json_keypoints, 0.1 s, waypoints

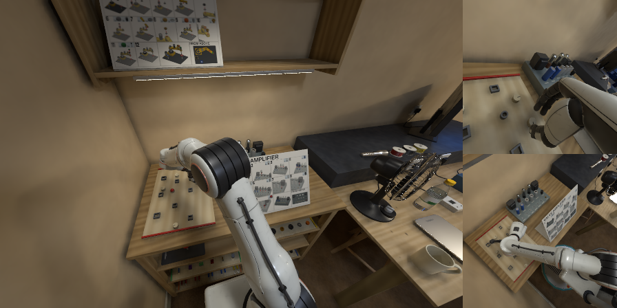R 681 139 879, 5 -1 -100, 52 -86 3, 34, tips 21 39 176, 34 94 178, 9 94 178, -14 57 94, -31 55 84. Base. Camera 25 134 1545, 77 -21 -61, -27 -96 0
{"arm": {"points": [675.3, 140.6, 999.1, 667.0, 162.1, 878.4, 694.6, 116.2, 880.2], "thumb": [21.3, 39.0, 176.3], "index": [33.6, 94.0, 178.0], "middle": [8.7, 93.9, 177.6], "ring": [-14.1, 57.3, 94.1], "little": [-30.5, 55.5, 84.4]}, "base": [0.0, 0.0, 0.000]}

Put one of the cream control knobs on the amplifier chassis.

{"arm": {"points": [675.9, 140.5, 997.1, 667.4, 162.3, 876.3, 695.4, 115.9, 878.2], "thumb": [21.3, 38.1, 176.5], "index": [33.8, 94.4, 178.1], "middle": [8.7, 94.7, 177.6], "ring": [-14.4, 57.3, 94.2], "little": [-30.1, 56.2, 84.4]}, "base": [0.2, -0.4, 0.000]}
